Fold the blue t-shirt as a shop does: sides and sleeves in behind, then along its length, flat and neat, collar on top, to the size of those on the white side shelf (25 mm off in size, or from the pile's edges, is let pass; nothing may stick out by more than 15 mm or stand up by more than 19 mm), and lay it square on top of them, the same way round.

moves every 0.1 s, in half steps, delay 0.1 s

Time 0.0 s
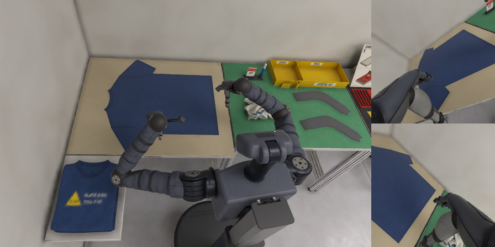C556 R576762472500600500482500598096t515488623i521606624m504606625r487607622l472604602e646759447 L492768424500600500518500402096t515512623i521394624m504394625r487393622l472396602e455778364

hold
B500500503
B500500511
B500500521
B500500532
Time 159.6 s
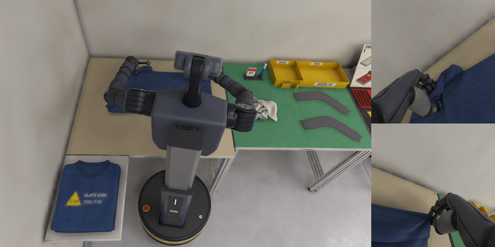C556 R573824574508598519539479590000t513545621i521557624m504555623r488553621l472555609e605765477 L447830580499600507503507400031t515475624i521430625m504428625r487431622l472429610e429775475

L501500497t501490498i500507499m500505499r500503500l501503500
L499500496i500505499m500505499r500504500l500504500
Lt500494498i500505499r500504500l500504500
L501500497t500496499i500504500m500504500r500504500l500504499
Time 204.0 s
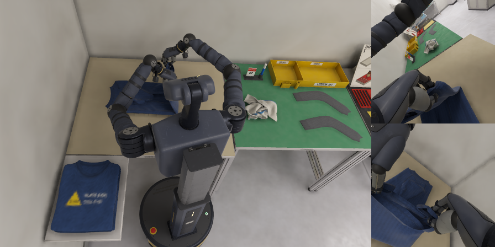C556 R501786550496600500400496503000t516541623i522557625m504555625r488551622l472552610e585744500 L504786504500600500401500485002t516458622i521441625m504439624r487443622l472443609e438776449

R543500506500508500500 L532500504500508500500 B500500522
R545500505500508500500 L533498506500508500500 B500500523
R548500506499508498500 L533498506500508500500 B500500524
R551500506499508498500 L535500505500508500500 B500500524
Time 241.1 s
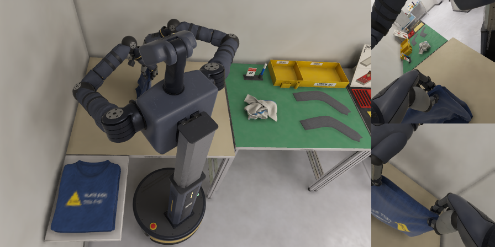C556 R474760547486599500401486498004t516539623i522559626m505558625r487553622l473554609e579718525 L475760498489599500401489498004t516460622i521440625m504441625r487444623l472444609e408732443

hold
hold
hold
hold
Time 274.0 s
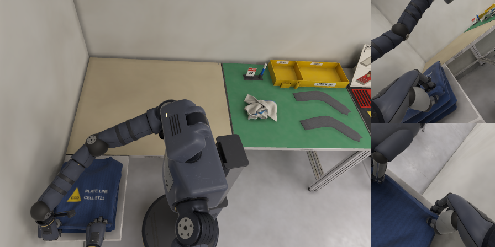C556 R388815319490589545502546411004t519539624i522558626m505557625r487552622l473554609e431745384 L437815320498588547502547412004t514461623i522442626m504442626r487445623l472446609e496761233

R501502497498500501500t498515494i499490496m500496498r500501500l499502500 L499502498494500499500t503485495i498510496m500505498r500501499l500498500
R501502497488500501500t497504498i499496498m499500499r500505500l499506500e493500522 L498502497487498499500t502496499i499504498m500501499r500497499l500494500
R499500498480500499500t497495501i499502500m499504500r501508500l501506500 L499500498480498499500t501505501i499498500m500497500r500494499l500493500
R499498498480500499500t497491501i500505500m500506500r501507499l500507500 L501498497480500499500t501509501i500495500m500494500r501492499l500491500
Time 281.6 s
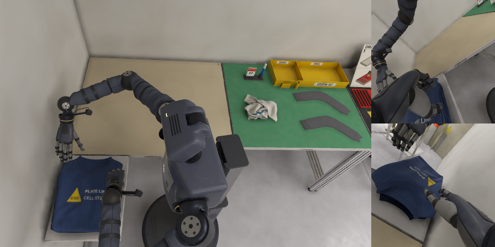C556 R387797410495600497502497400035t569593581i526640601m504643611r483636606l462613595e456738470 L452797364498599516510517402042t515482624i521425625m504425625r487424622l472422609e464750254

Rt492504500i501496503m500497502r500497503l500502498
Rt494494509i502488511m500450519r501473517l501491507
Rt489486515i502476519m501403498r505421510l506457515
Rt481480515i502479515m501406457r507403468l514424494
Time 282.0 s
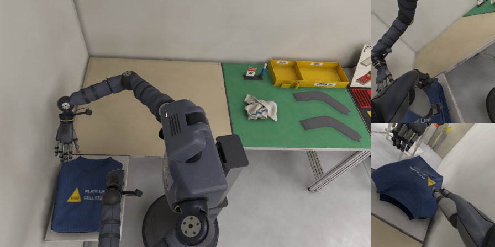C556 R387797410495600497502497400012t555599582i528634606m505616624r484622614l462613594e456738470 L452797364498599516510517402042t515482624i521425625m504425625r487424622l472422609e464750254

Rt480484510i500481511m500446442r506431443l515432460
Rt486490505m500487463r502478449l517467452
Rt495497500i500494503
Rt499498500m500500494r500501494l500500492
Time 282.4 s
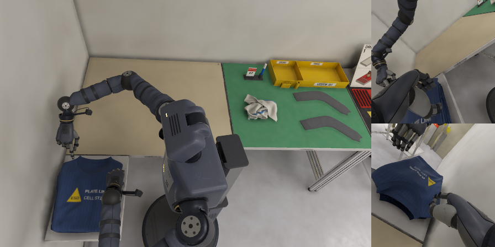C556 R387797410495600497502497400000t533580595i528611621m505539569r490537563l479537560e456738470 L452797364498599516510517402042t515482624i521425625m504425625r487424622l472422609e464750254

R501500497t500498500m500501495r500500498l500500498 Lr500499500
R501498494500506500500r500500498l500500498 L501500504
R502494489500510500500t500499500 L502502511499500503500t500501500i500499500m500499500r500499500l501499500
R503494486502514499500t499500500l500501499 L505502514
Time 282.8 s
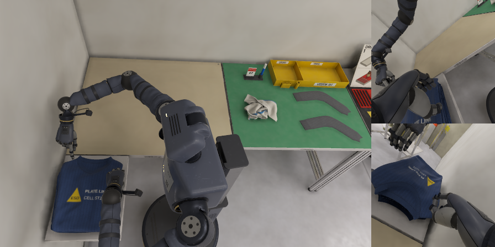C556 R387797409495600497499497400000t533578595i529610622m505540564r490537559l478537555e456738470 L452797365498599516510517402042t515482624i521425625m504424625r487424622l472422609e464750254

R504494485501516497500 L505500514498500504500t500501500i500499500m500499500r500499500l500499500
R506494484501518497500 L503500515t500501500i500499500
R504494481502520499500 L504500517498500504500t500501500i500499500m500499500r500499500l500499500
R502492479502520499500 L504502519498500504500t500501500i500499500r500499500
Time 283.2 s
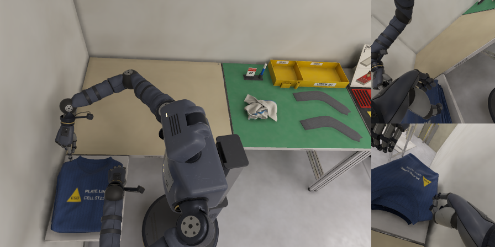C556 R388795406496600498486498401000t532578594i529610622m505540564r490537558l478538554e457737471 L453797368495599515510515402044t515483624i521423625m504423625r487423622l472421609e463752257

R504492478502520499500 L506502520498500504500t500502500i500498500m500498500r500498500l500498500
R504496478501522497500 L505504518496500505500
R504496478501524497500 L505504521496500505500t500502500l500498500
R505496475502524499500 L505506521499500506500i500499500m500499500r500499500
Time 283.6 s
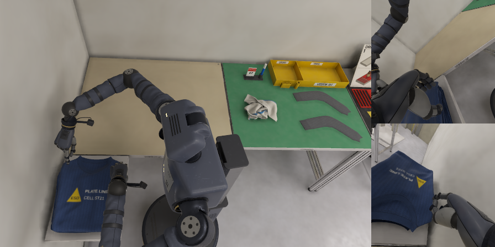C556 R389794401498600500470499405000t532578594i529610622m505540564r490537558l478538554e457736472 L454798373492599513509513401048t515485624i521422625m504421625r487421622l472419609e461753262

R505496475502526499500 L505506521499500506500t500502500i500498500m500499500r500498500l500499500
R505496472501526497500 L504506519496502505500m500499500
R505496472501526497500 L502506520496502505500t500502500m500498500l500498500
R505498472502526499500 L502506520497500507500
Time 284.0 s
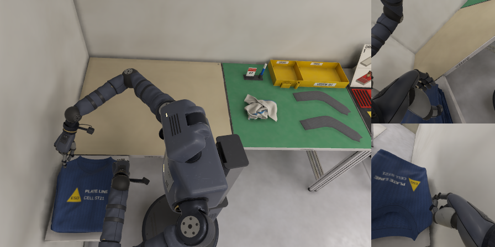C556 R390793395500600501452501412000t532578594i529610622m505540564r490537558l478538554e457736472 L455799377488599511508512401051t515486624i521420625m504420625r487419621l472418609e459755267

R505498472502528499500 L503508522497500507500i500499500m500498500r500499500
R506498469501528497500 L503508522497500507500t500501500
R506500469502528496500e484498487 L502508520496500505500t500502500i500498500m500498500r500498500l500499500
R504500471502528496500 L501508519496500505500
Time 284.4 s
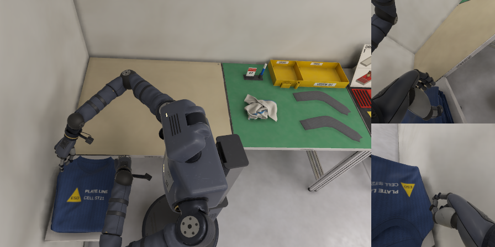C556 R391793389502600502435503424000t532578594i529610622m505540564r490537558l478538554e455736470 L455801382483598509507510401054t515488624i521419625m504418625r487418621l472416609e458757273

R503500469501528497500 L499508520497502507500t500503500i500497500m500498500r500497500l500498500
R503504469502528499500 L498510518497502507500l500498500
R500504468502528499500 L498510518496500505500t500504500i500496500m500497500r500496500l500496500
R497506468501528497500 L498510518498500504500t500505500i500495500m500495500r500495500l500496499
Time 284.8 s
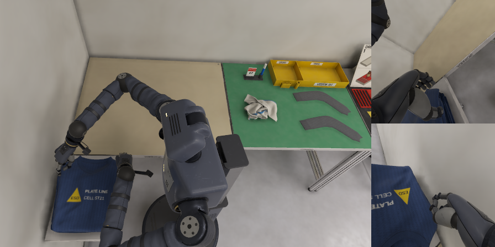C556 R392794382504600503420505440000t532578594i529610622m505540564r490537558l478538554e451738466 L454803386479598506506507400059t515490624i521416625m504416625r487415621l472413609e457758279

R497508468501528497500 L498510518498502504500t500504500
R496510469501526497500 L499512516496502505500t501506500i500494500m500494500r500494500l500496498
R494510470502524499500 L499512516496502505500t501504500i500496500r500496500
R495510472502524499500 L499512516498502504500t500507500i500494500m500493500r500494500l499491497
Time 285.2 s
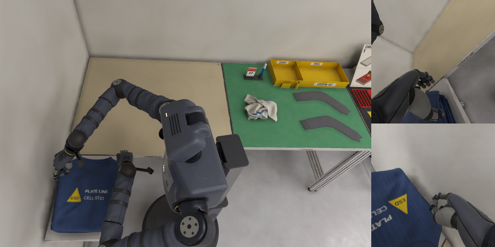C556 R391795375507600502409507458000t532578594i529610622m505540564r490537558l478538554e445741459 L454806390476597504505505400072t515496625i521409626m504410625r487409622l473411609e456759284

R495510472502524499500 L499512516498500504500t500504500m500496500l500493498
R492510471502524499500 L499514513498500504500t500507500i500494500m500493500r500493500l500493497
R492512471501522497500 L499514513498502504500t500504500m500496500r500496500l500495498
R493512473501520497500 L498512511498502504500t500506500i499495500m500494500r500494500l500494497
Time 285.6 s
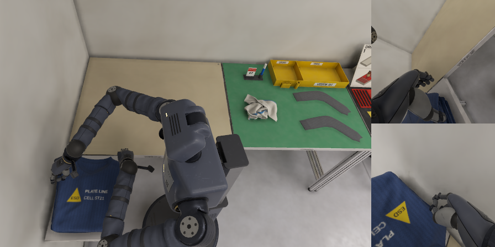C556 R390798369508600502403509476000t532578594i529610622m505540564r490537558l478538554e441745451 L453809393473596502504503400086t515504625i522403626m504403625r487402622l473403606e457761288

R493510476502520499500 L498512511498500504500i499496500m500496500e505512514
R494510477502518499500e484506467 L498512511498500504500t500505499i500495499m501495500r500495500l500496498e511520512
R495510479502516499500e487504470 L498510508498502504500m501496500r500496500e512522511
R496508481500514500500e489506474 L500510507498502504500t500503499i500497499m500496500r500496500l499496498e513520508
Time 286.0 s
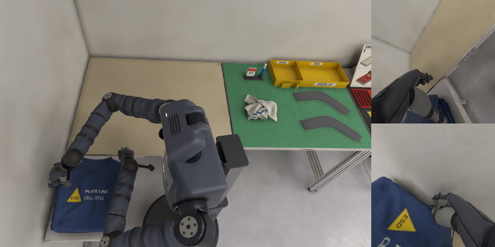C556 R388800364510599501401510490000t532578594i529610622m505540564r490537558l478538554e437748443 L453811396471596500503501400096t515510624i521397625m504397626r487396622l473398604e458763292

R496508483500512500500 L499510506e511518509
R498504489500508500500 L498504504e508510504
hold
hold
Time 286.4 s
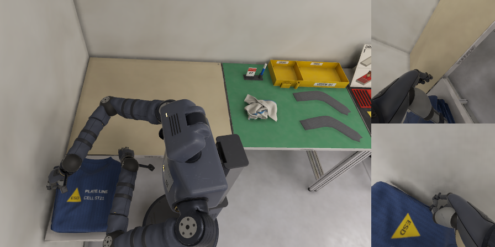C556 R387802361510599500401510498000t532578594i529610622m505540564r490537558l478538554e435749438 L452813397469595500503501400096t515512623i521394624m504394626r487393622l472395602e460767293

hold
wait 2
R498502504
R497502509 L500502500e506510501
R496502512501500497500 L500504500e510514500
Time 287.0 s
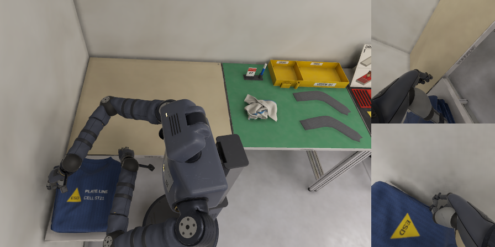C556 R387802362510599500401510498000t532578594i529610622m505540564r490537558l478538554e435749438 L452813397469595500503501400096t515512623i521394624m504394626r487393622l472395602e460767293

R498502511 Le508512502
R497504509 L500502500
R498504508 Le506508501
R497504509 L499502498
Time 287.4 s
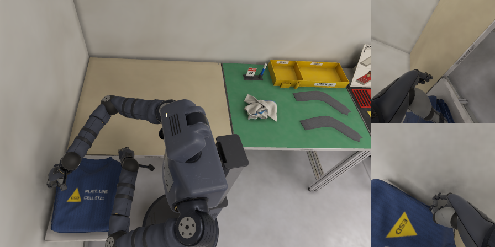C556 R387803364512599500401512498000t532578594i529610622m505540564r490537558l478538554e436749440 L452814397469595500503501400096t515512623i521394624m504394626r487393622l472395602e462769293

R497504509501500497500 L499504498e507510500
R497506509 L500504500e508510502
R498506508 L500502500498500501500e507508503
R498506508 L498502501e507508503
